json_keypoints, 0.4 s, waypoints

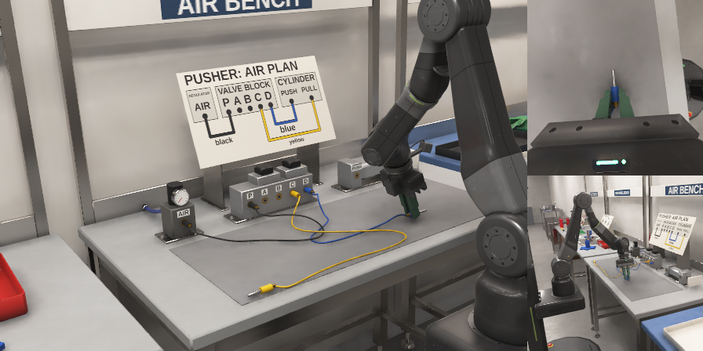R 455 -141 23, -3 -34 -94, -100 9 0, 13. Base. Camera -533 928 583, 80 -51 -30, -55 -83 -5
{"arm": {"points": [458.4, -99.7, 135.3, 471.2, -142.2, 22.6, 438.6, -139.4, 22.6]}, "base": [0.0, 0.0, 0.000]}

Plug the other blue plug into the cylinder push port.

{"arm": {"points": [481.9, -114.2, 177.6, 503.6, -150.3, 64.7, 484.5, -156.3, 64.8]}, "base": [0.0, -0.1, 0.000]}
